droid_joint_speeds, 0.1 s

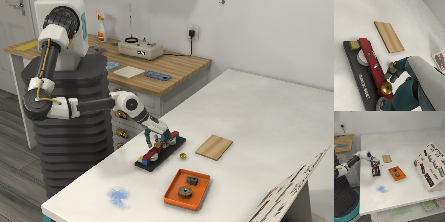R joints -20 51 119 32 -54 24, 380 -386 61, 0 0 -100, 100 4 0, 39, tips 14 20 124, 24 74 125, 7 74 125, -10 40 66, -21 39 59. Torso joints 443. Base. Camera 364 -1542 825, 4 88 -47, 100 -4 1

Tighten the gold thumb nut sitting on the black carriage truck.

[0.00, 0.00, 0.00, 0.00, 0.00, 0.00, 0.61, 0.004, 0.020, 0.000, -0.005, -0.025, 0.000, 0.000, -0.023, -0.003, 0.000, 0.000, 0.000, 0.000, 0.000, 0.000, 0.000, 0.000, 0.000, 0.00]
